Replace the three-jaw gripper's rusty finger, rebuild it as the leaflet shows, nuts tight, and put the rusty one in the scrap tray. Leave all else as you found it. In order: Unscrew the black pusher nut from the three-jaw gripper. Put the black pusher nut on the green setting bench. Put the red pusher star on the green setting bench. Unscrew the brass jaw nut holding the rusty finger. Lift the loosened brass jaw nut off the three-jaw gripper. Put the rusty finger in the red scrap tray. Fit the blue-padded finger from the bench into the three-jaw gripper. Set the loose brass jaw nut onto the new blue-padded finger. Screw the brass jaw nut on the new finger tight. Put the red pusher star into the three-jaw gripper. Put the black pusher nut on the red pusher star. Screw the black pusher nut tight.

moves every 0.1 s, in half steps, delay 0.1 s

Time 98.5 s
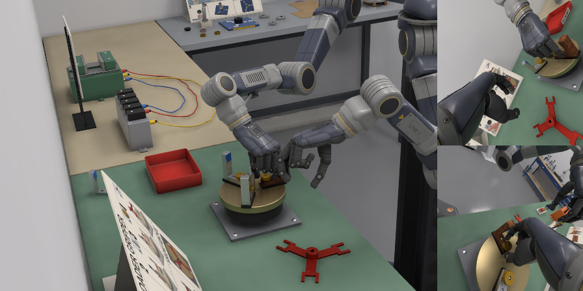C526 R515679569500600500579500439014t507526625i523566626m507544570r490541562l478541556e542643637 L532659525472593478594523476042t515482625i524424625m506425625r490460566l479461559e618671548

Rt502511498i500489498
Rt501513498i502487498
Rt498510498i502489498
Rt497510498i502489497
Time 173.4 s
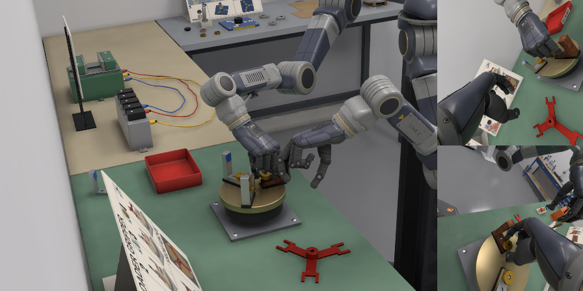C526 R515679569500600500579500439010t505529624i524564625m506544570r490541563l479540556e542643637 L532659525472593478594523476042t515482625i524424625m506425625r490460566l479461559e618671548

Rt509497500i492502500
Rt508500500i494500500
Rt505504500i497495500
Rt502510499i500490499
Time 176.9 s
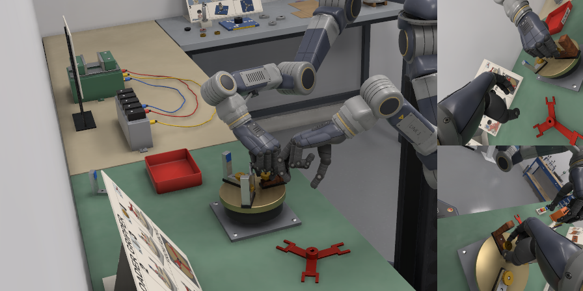C526 R515679569500600500579500439010t515528625i515563626m507543574r490540566l479539559e542643637 L532659525472593478594523476042t515482625i524424625m506425625r490460566l479461559e618671548

Rt501510498m500500497r500500497
Rm500500497r500500497l501501498
R501496504m500500497r500500497l500500498
R501494504
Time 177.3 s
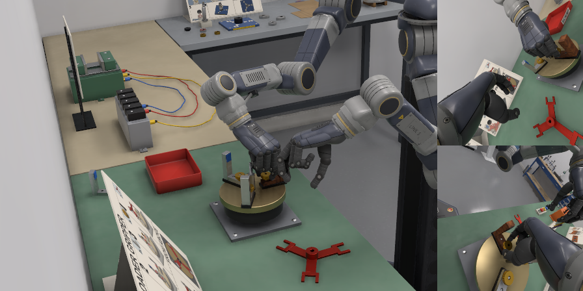C526 R515679569500600500579500439009t515529624i515563625m507544570r490540562l479539556e542643637 L532659525472593478594523476042t515482625i524424625m506425625r490460566l479461559e618671548

R502492501m500500497r500501497l500500498
R502494501
R503494503m500500497r500501498l500501498
R501490504
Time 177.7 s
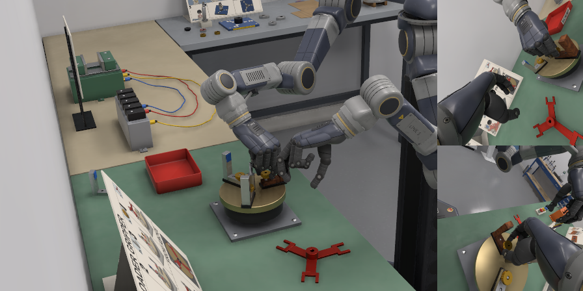C526 R515678569500600500579500439009t515529624i515563625m507544566r490540558l479540553e542643637 L532659525472593478594523476042t515482625i524424625m506425625r490460566l479461559e618671548

R501488504m500501498r499501498
R501486504
R503486503t500509498m500501498r500501499l500501499
R503490503
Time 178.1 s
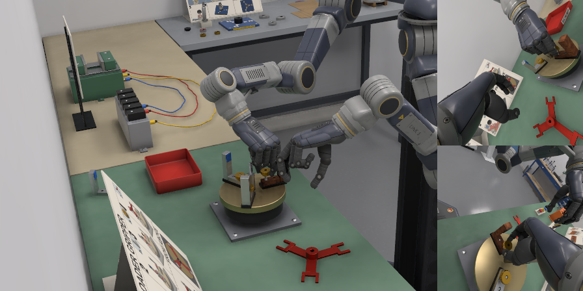C526 R515676569500600500579500439010t515529624i515563625m507544564r490541557l479541552e542642636 L532659525472593478594523476042t515482625i524424625m506425625r490460566l479461559e618671548

Rr500502499l500501499
hold
R501498502
hold
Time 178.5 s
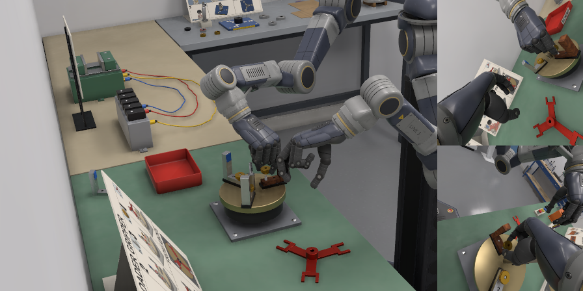C526 R515675569500600500579500439010t515529624i515563625m507545562r490543556l478542551e542642636 L532659525472593478594523476042t515482625i524424625m506425625r490460566l479461559e618671548

hold
R501482504
R501466504
R503458503
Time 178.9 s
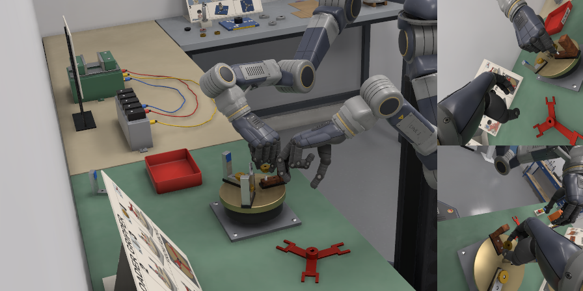C526 R515672569500600500579500439010t515529624i515563625m507545562r490543556l478542551e542642636 L532659525472594478594523476042t515482625i524424625m506425625r490460566l479461559e618671548

R503458503 L502498506
R503456503 L499496519504496501500
R502458508501502502500 L496492537510492499500
R503462522499508502500 L493490552518488497500
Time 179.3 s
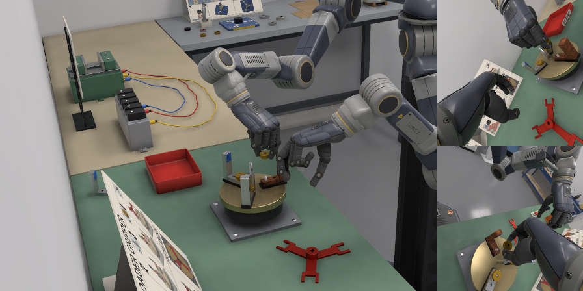C526 R515663569500600500579500439010t515529624i515563625m507545562r490543556l478542551e541638635 L531658527472594480595523478042t515482625i524424625m506425625r490460566l479461559e618671549

R502466541497512503500 L492488563524486497500
R501474566495520506500 L491490567526482496500
R500482588494526508500e495574558 L491490567527480494500
R501488598492530507500e477578589 L491490567529480493500
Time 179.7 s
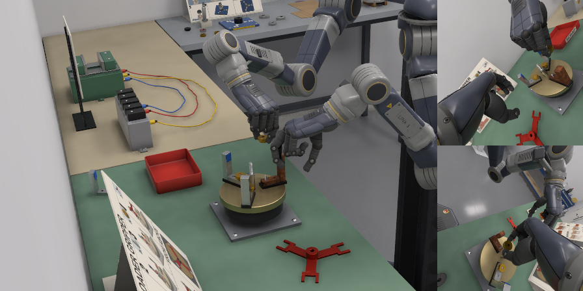C526 R515657577497600498573501432010t515529624i515563625m507545562r490543556l478542551e543645637 L530657539476597492597523491042t515482625i524424625m506425625r490460566l479461559e614672550

R503494599492532507500e480570594 L491492566529480493500
R506498594492532507500e495562587 L491496566527480492500
R507502592489532505500e507554577 L492498563526480490500
R505504593489532505500e516550573 L493502565526480490500
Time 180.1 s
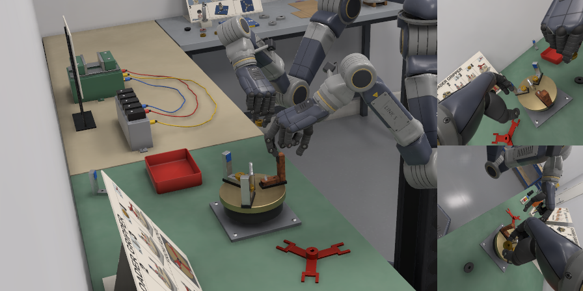C526 R515656600488599492553499415010t515529624i515563625m507545562r490543556l478542551e540661656 L527656555482598511598516513042t515482625i524424625m506425625r490460566l479461559e609672550

R503504593489532505500e525546568 L491506566526480490500
R500504596489532505500e532542563 L491514561524484489500
R501506598489530503500e537540560 L495522552520486490500
R501508594489528503500e540536555 L498530534513490494500
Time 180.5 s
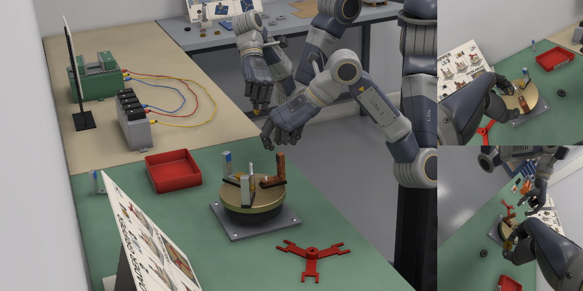C526 R515657620481597486531493405010t515529624i515563625m507545562r490543556l478542551e546671671 L525658569488595527596504528042t515482625i524424625m506425625r490460566l479461559e603672551

R503506585490524503500e537528547 L499534517507494496500
R501504565492516502500e528518536 L499534504
R501504544496510501500e518510524 L502534499502500499500
R501502523 L502534499
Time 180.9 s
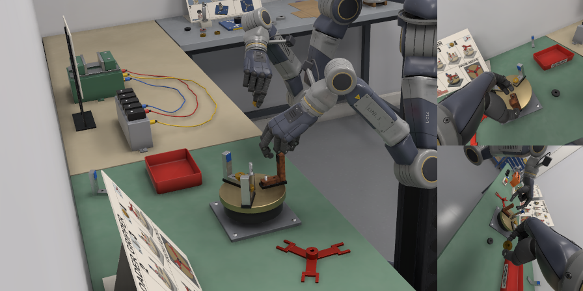C526 R515658636476595482516486402010t515529624i515563625m507545562r490543556l478542551e554677682 L525665572489594532595500532042t515482625i524424625m506425625r490460566l479461559e605676558

L502534501
L502530501
L502526501
L502516501
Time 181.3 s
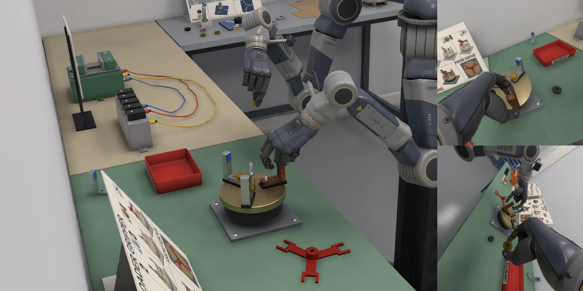C526 R515658638476596483515486402010t515529624i515563625m507545562r490543556l478542551e555678683 L525672572489594532595500532042t515482625i524424625m506425625r490460566l479461559e610680566

hold
hold
L500498500t500495499i500503500m500504500
Lt500494499i500504500m500505500
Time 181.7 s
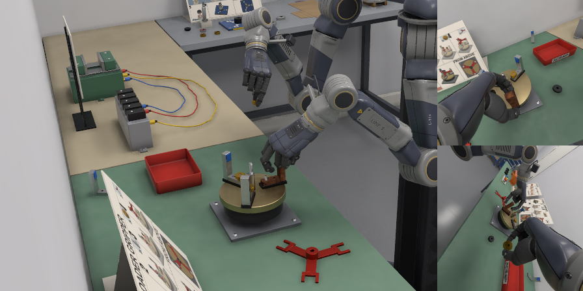C526 R515658638476596483515486402010t515529624i515563625m507545562r490543556l478542551e555678683 L525674572489594532595500532042t515482625i524425625m506425625r490460566l479461559e611680568

Lt500495500i500504500m500505500
Lt500497500i500504500m500505500
Lt500497500i500504500m500505500
Lt500496500i500504500m500505500
